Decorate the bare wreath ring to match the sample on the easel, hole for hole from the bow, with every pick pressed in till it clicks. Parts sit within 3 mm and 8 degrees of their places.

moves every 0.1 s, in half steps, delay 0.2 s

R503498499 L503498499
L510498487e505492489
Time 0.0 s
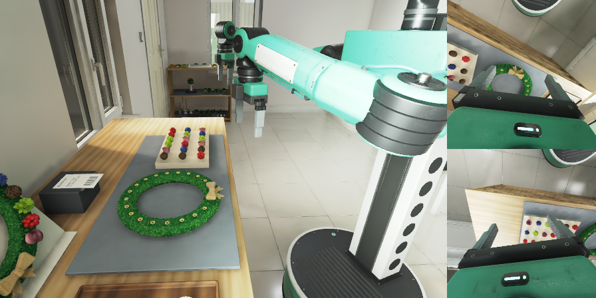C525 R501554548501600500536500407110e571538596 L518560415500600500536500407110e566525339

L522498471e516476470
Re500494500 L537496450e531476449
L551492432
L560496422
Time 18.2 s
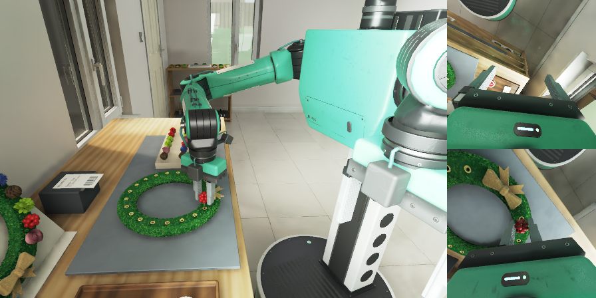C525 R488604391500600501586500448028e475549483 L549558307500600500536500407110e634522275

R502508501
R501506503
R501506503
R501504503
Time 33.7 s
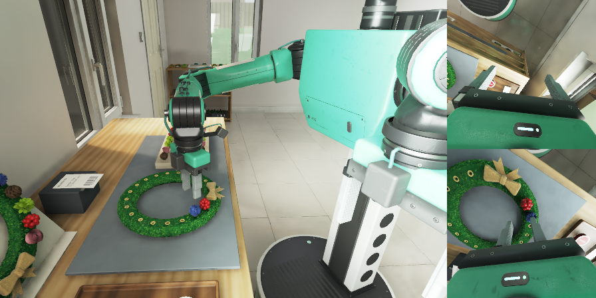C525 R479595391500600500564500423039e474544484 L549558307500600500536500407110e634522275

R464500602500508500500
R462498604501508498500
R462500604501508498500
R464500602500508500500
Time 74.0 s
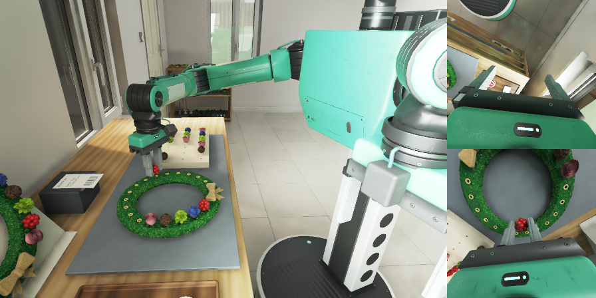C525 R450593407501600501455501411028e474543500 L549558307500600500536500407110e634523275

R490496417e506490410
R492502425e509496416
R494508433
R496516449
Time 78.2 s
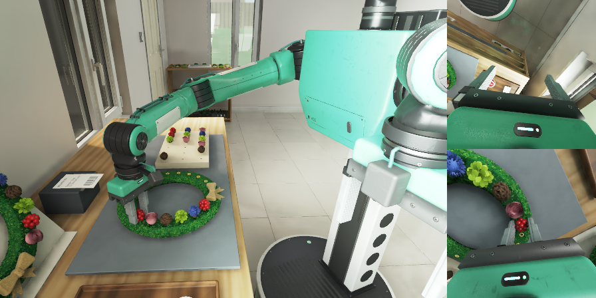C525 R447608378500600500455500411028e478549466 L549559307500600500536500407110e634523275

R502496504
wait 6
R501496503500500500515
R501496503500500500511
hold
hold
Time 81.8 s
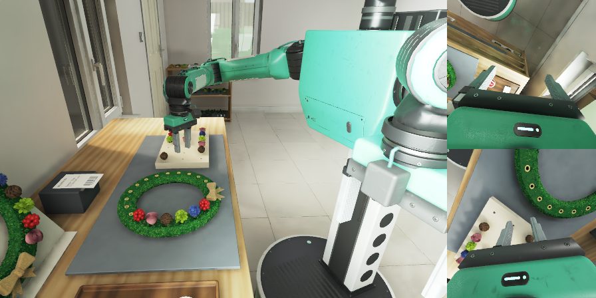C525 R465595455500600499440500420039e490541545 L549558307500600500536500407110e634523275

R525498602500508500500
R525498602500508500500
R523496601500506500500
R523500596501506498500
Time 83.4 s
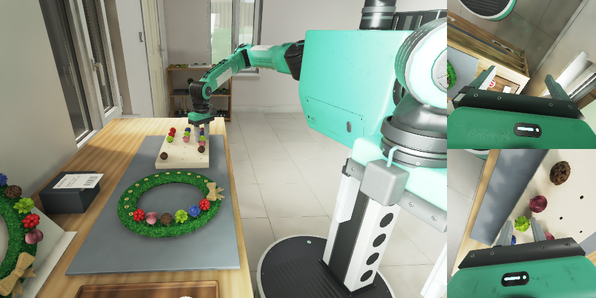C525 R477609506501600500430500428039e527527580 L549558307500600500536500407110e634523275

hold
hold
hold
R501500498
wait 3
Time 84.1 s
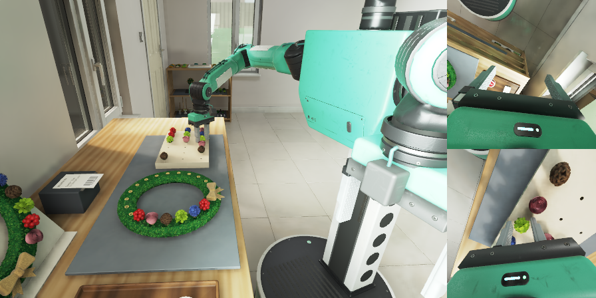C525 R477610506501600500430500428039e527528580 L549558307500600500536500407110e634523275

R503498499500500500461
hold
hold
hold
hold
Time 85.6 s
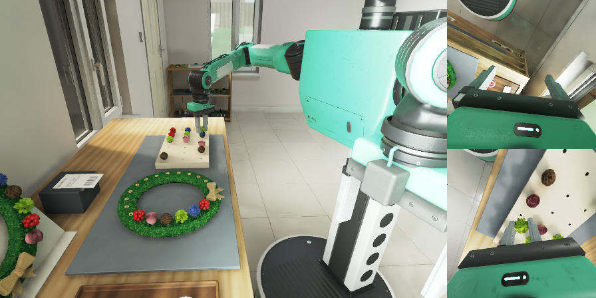C525 R477597505501600500430500428028e529526581 L549558307500600500536500407110e634523275

R474488409
R472498401
R473502399
R474500397
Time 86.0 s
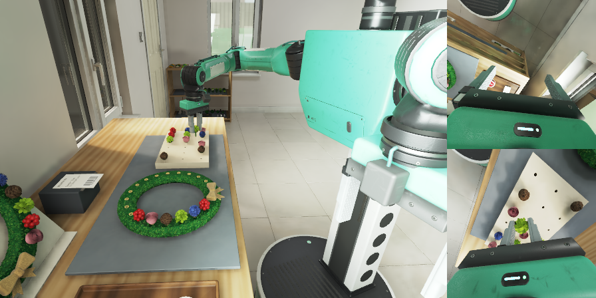C525 R471592488501600500430501428028e515531573 L549558307500600500536500407110e634523275

R472500396
R469500397
R467498400
R468496403
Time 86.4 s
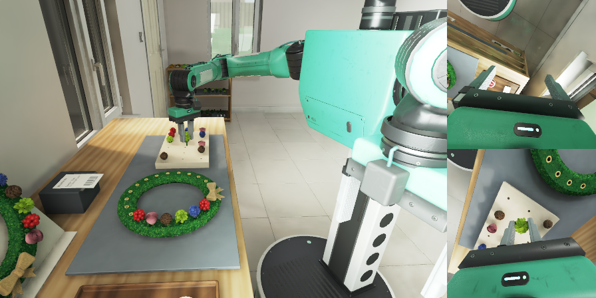C525 R465593466501600500430501428028e498538556 L549558307500600500536500407110e634523275

R471496405e448508409
R472498403
R472498401
R472500401
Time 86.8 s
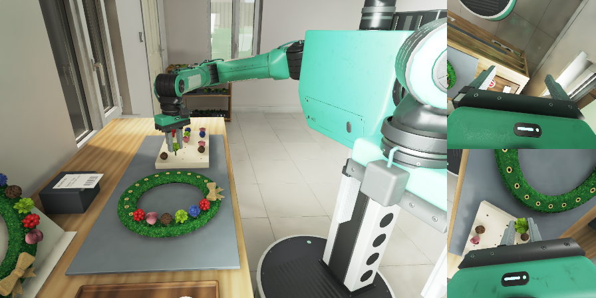C525 R458592445501600500430501428028e485542537 L549558307500600500536500407110e634523275

R472498401
R475498403
R475498403
R475498403e485494397
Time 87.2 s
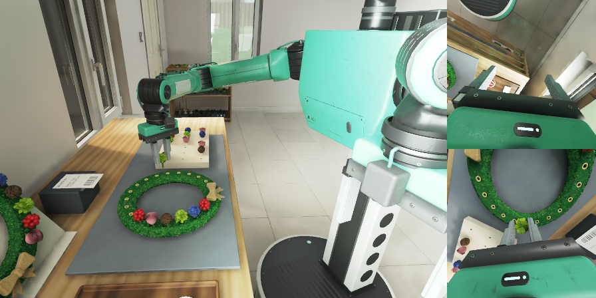C525 R452593424501600500430501428028e477544516 L549558307500600500536500407110e634523275

R475496403e490490398
R474496409e495490401
R475500419
R476502429
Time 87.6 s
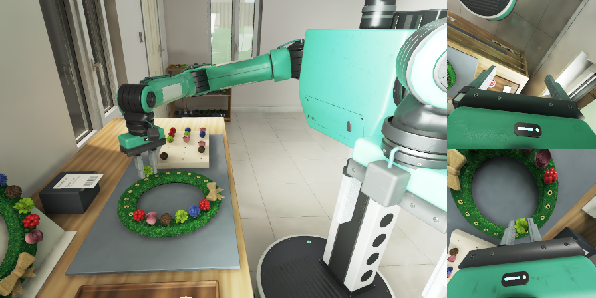C525 R446593401501600500430501428028e474543489 L549559307500600500536500407110e634522275

R478508440
R484516453
R489522465
R494526480
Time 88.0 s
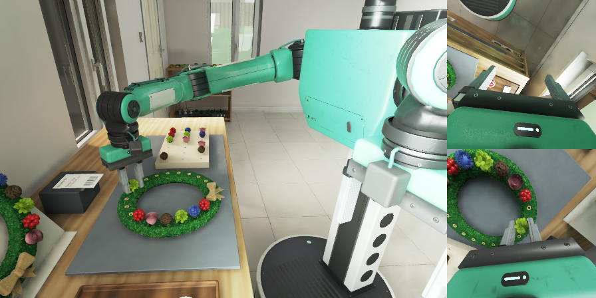C525 R441594388501600500430501428028e474542477 L549558307500600500536500407110e634522275

R495526492
R497516501
hold
hold
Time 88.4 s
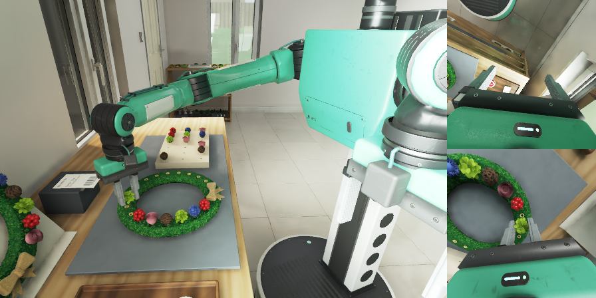C525 R440599384501600500430500428028e476544470 L549558307500600500536500407110e634522275

hold
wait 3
R501498505
hold
hold
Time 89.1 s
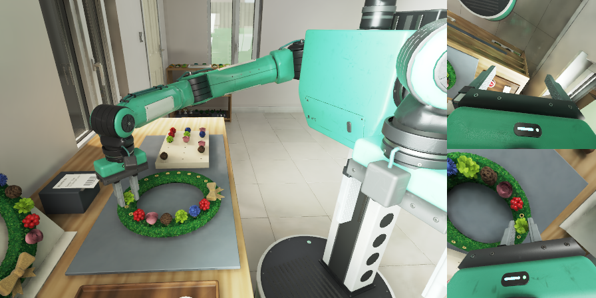C525 R440600384501600500430500428028e476544470 L549558307500600500536500407110e634522275

hold
R502500501
R503504499
R503508499
R503508499
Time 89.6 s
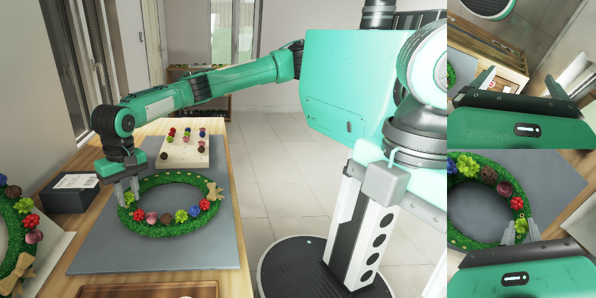C525 R440600384501600500430500428028e476545470 L549558307500600500536500407110e634522275

R503508499
R504510500
R503510502
R501510503
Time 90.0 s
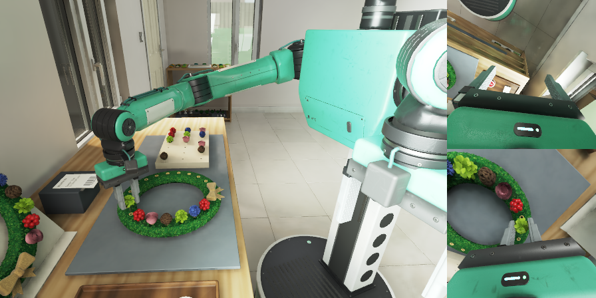C525 R440602384501600500430500428028e477545469 L549558307500600500536500407110e634522275

R501508503
R502510501
R502508501
R502508501
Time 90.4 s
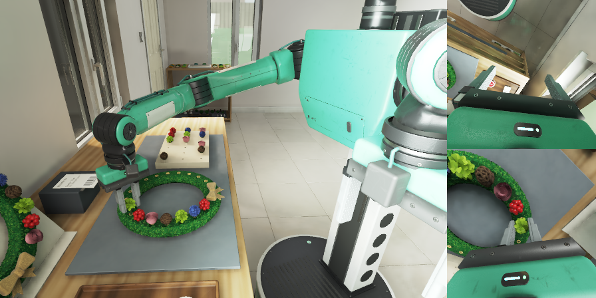C525 R440604384501600500430500428028e477547469 L549558307500600500536500407110e634522275

R502508501
R502508501
R502508501
R502508501
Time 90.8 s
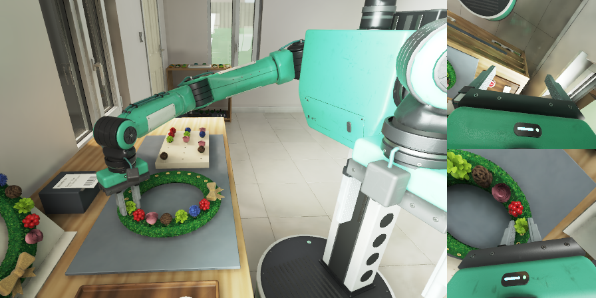C525 R440607383501600500430500428028e477548469 L549558307500600500536500407110e634522275

R503506502
R503504502
hold
R501502503
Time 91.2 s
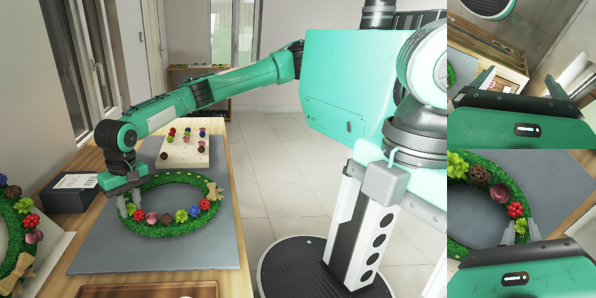C525 R440608383501600500430500428028e478549469 L549558307500600500536500407110e634522275

hold
hold
R501500503
R501496503
Re498492496
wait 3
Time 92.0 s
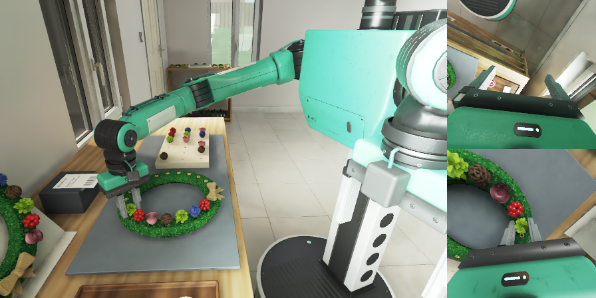C525 R440608383501600500430500428028e477548469 L549559307500600500536500407110e634523275

hold
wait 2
R502496501500500500515
R502496501500500500511
hold
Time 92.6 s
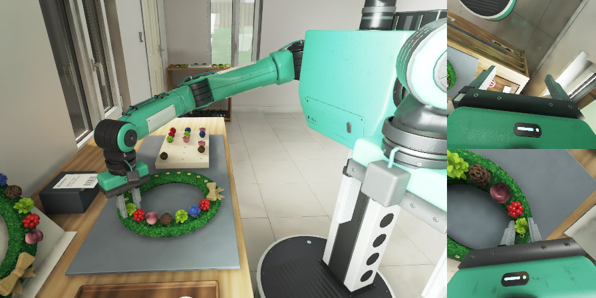C525 R440608383501600500430500428039e477548469 L549558307500600500536500407110e634523275

hold
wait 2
R503488502
R503474502
R502460501
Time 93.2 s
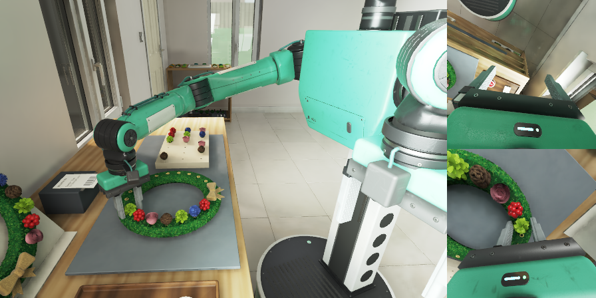C525 R440608383501600500430500428039e477548469 L549558307500600500536500407110e634523275

R503452507
R508452526
R512458549500502500500
R517472576500504500500
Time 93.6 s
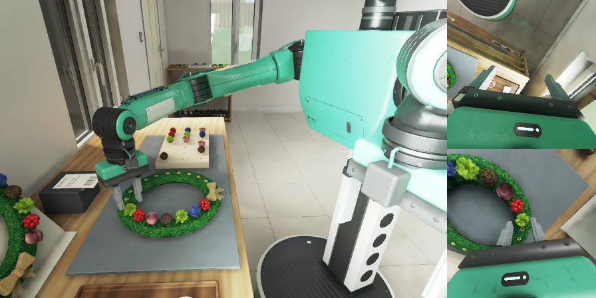C525 R441598385501600500430500428039e476544472 L549559307500600500536500407110e634523275

R523484593500504500500e491500595
R524494603500504500500e496502603
R524496606e502504604
R528498608501504498500e509506604
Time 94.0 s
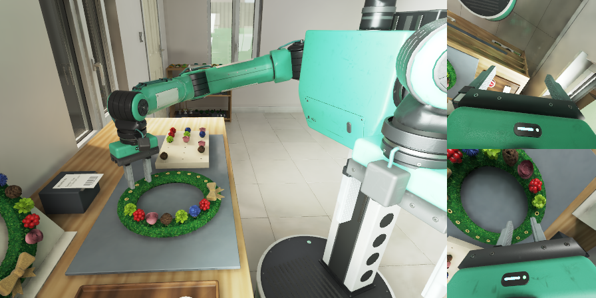C525 R444594400500600500429500430039e474544486 L549558307500600500536500407110e634523275

R530500608501504498500e516504604
R531500610501504498500e522502605
R533500611501504498500e527500606
R533500611501504498500e532496604
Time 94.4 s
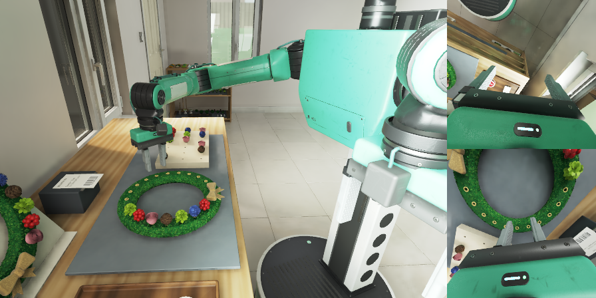C525 R450594422500600500427499432039e476544508 L549558307500600500536500407110e634522275

R531496610499504497500e538492603
R529496609498504499500e544488600
R528502611500504500500
R528500608501504498500
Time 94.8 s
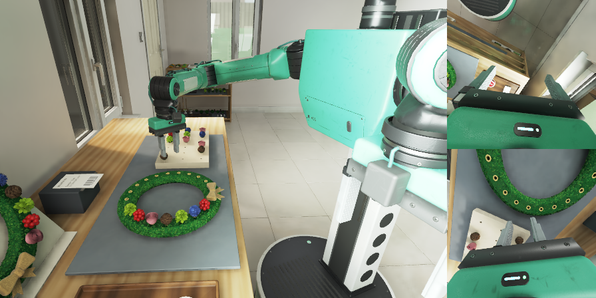C525 R456594445500600499425500434039e483543531 L549558307500600500536500407110e634522275

R529498607501504498500
R529498607501504498500
R529502607501504498500
R528502608500504500500
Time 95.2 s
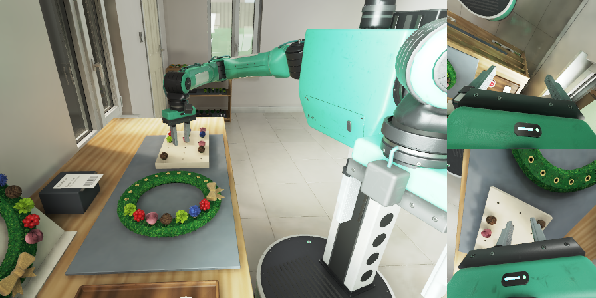C525 R462594467500600499423500436039e495540552 L549558307500600500536500407110e634522275

R528500608500504500500
R528500608500504500500
R529500607
R527500601500504500500
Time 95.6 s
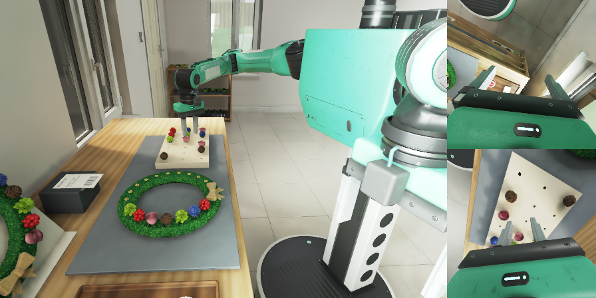C525 R468594490500600499421500438039e511534569 L549558307500600500536500407110e634522275

R528502597
R525510586501504498500
R522522572
R516536547500502500500
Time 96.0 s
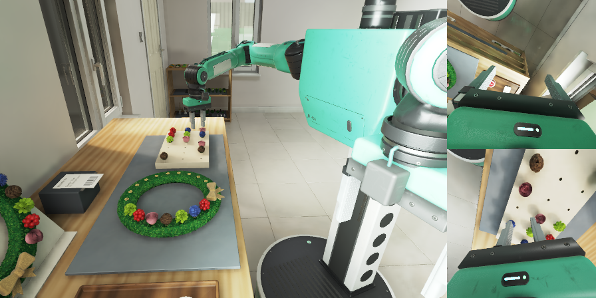C525 R473595511500600499420499440039e529524581 L549558307500600500536500407110e634522275

R510548525502502501500
R506548509
R502540501
R503530499
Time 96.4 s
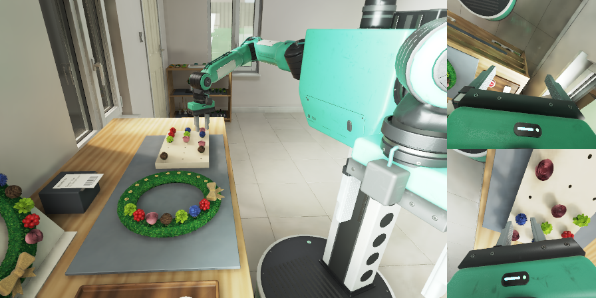C525 R476603519501600500419500441039e537520584 L549558307500600500536500407110e634522275

R503520499
R503508499
hold
hold
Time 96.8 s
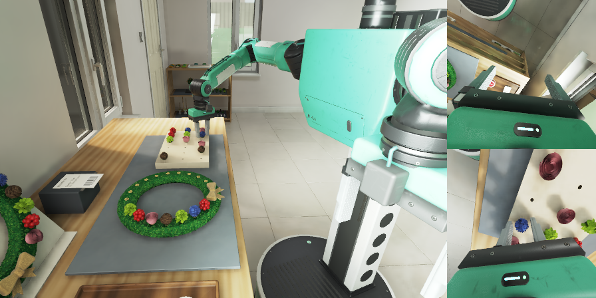C525 R476609519500600500419500441039e535521583 L549558307500600500536500407110e634522275

R502498501
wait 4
R501500498
hold
hold
R503498499
hold
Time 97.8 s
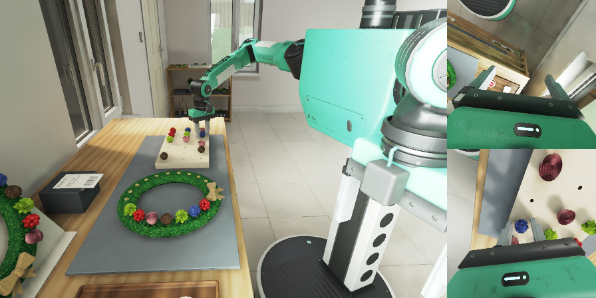C525 R476610519500600500419500441039e535522583 L549558307500600500536500407110e634522275

R502498501500500500461
R502498501
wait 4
R503490499
R501480498
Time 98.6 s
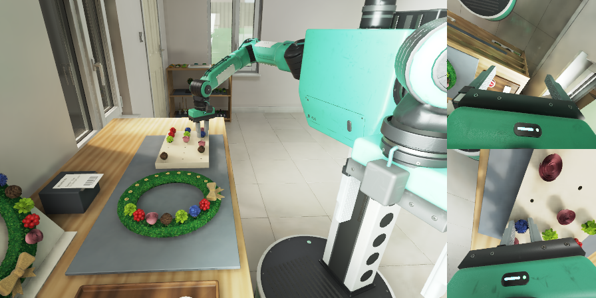C525 R476610519501600500419500441028e535522583 L549558307500600500536500407110e634522275

R500468500
R501460503
R501448498
R500442488
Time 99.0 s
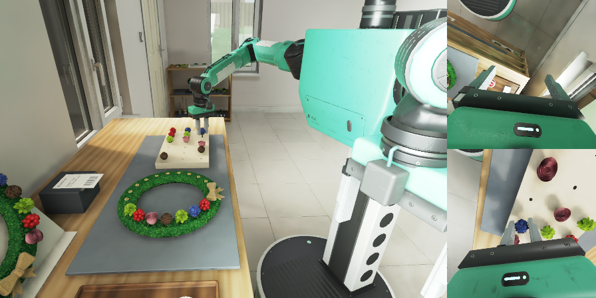C525 R476604519500600500419500442028e536520584 L549558307500600500536500407110e634522275

R491448464
R479460438
R470478414
R468490403
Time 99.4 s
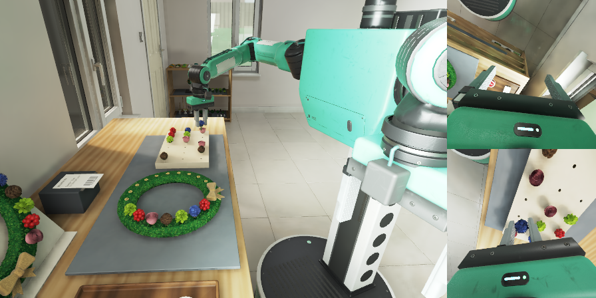C525 R475594514500600500419500441028e536520584 L549558307500600500536500407110e634522275

R469494397e404544442
R468494396
R467494393499500502500
R469500394
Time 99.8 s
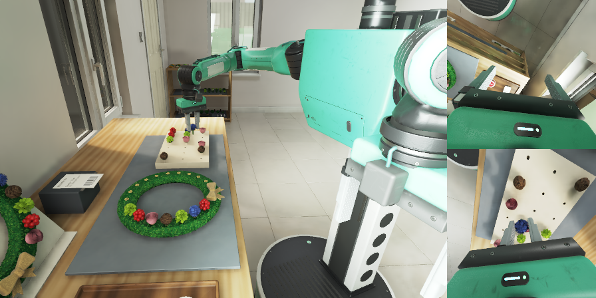C525 R468592494501600500419501442028e518530574 L549558307500600500536500407110e634522275

R468502396
R468502396
R466500395e430522408
R466498395e436516405
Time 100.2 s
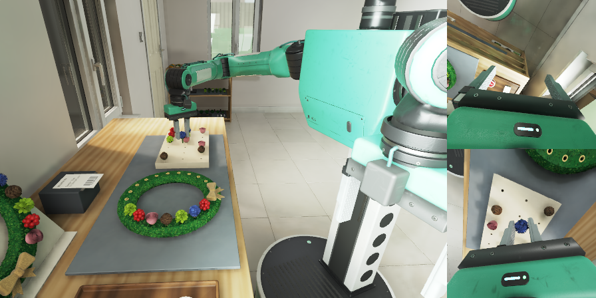C525 R460592471501600500419501442028e500538558 L549558307500600500536500407110e634522275

R468498396e442514403
R469500397
R469500394
R467496393
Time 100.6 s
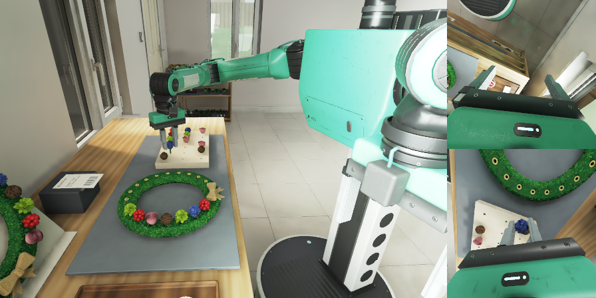C525 R453593449501600500419501442028e486542539 L549559307500600500536500407110e634522275

R468498396
R467498400
R469500401e479496396
R471500402
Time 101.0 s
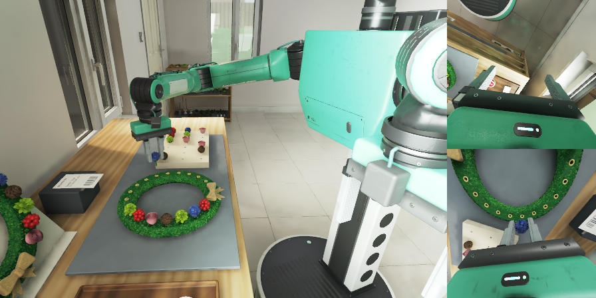C525 R446592426501600500419501442028e477544516 L549558307500600500536500407110e634523275

R472500408
R474500416
R476502424
R480506434
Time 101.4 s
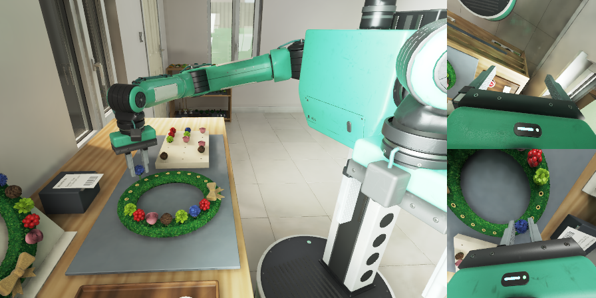C525 R439593406501600500419501442028e474543494 L549559307500600500536500407110e634522275

R484516450
R488524467
R493528484
R498524496
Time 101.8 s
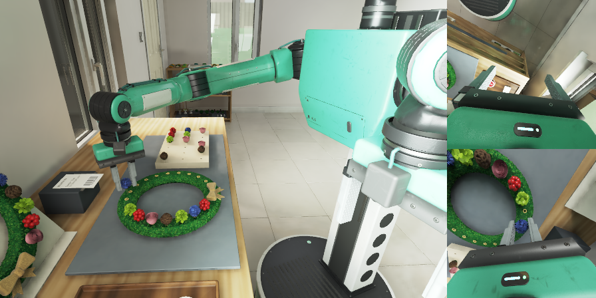C525 R435596392501600500419501441028e475543476 L549558307500600500536500407110e634522275

R500514500
hold
hold
hold
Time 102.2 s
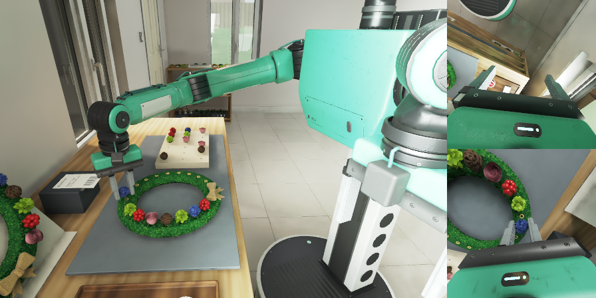C525 R434600391500600500419500442028e475545475 L549558307500600500536500407110e634522275

hold
hold
hold
R501498505
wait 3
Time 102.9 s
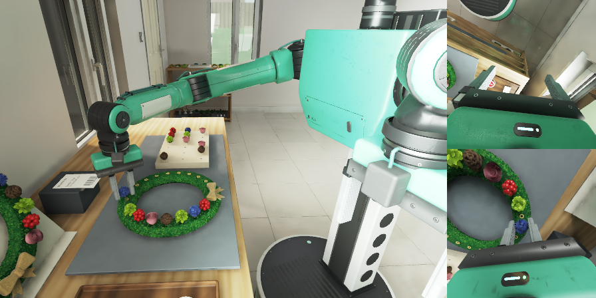C525 R434600391500600500419500442028e475545475 L549558307500600500536500407110e634522275

hold
R501502503
R501506503
R501508503
R501508503e500498496
R501508503
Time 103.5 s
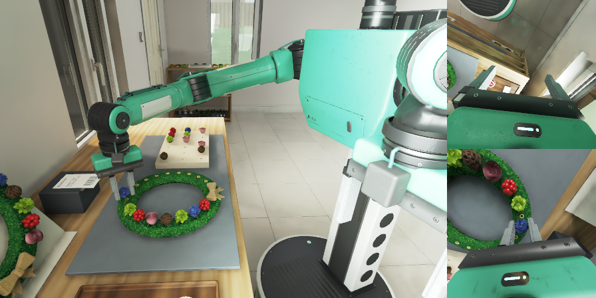C525 R434601391500600500419500442028e476546475 L549558307500600500536500407110e634522275

R501506503
R502508501
R502508501
R503508502
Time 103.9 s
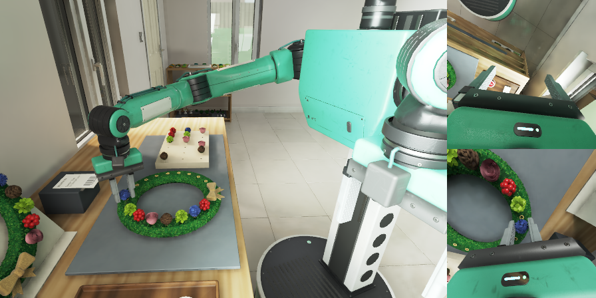C525 R434603391500600500419500442028e476546475 L549558307500600500536500407110e634522275

R502508504
R501510505
R501510505
R500510504
